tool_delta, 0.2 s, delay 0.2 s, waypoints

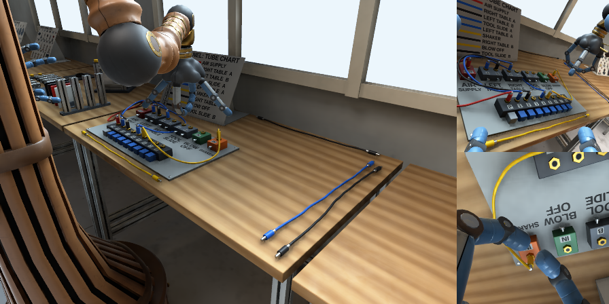R -139 348 1000, 0 100 0, 26 0 96, 16, tips 0 -18 163, 146 0 158, 0 17 162, -143 0 160. L -664 261 1172, 98 -2 19, 5 -95 -32, 195, tips 0 110 179, 110 0 179, 0 -109 179, -109 0 179. Camera 505, 0 44 90, 100 0 0

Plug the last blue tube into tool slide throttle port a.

R414476499500499477499t500501499i500500500m500500500r498500498 L500500500500501500500t500501500i500500501m500500500r499500500
